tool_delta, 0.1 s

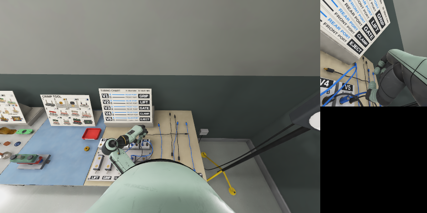R -119 737 362, 48 87 12, 40 -34 85, 13, tips 22 34 129, 23 79 130, 8 52 90, -13 49 80. Base. Head 0 49. Camera 903, 0 75 66, 100 0 0

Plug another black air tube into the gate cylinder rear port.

R485514514505505516499t500500500i500500500m500500500r500499500 B500500500
